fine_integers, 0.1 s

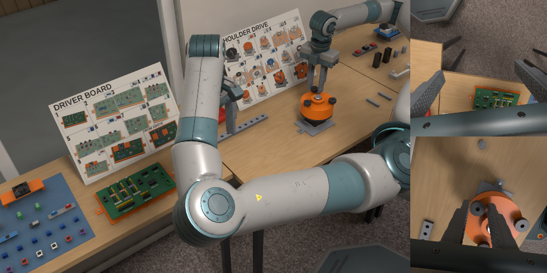R 487 -272 136, 1 0 -100, -100 7 -1, 34. L 447 365 357, 0 0 -100, 0 100 0, 128. Base. Camera -48 922 1046, 51 -55 -66, -77 -63 -8
48705,-27194,13584,-21430,22954,-94,3351,44654,36483,35749,20,-31393,0,12800,0,0,0

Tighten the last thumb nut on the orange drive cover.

48728,-27214,13546,-27809,14607,-197,3350,44676,36447,35779,16,-31394,1,12800,0,0,0
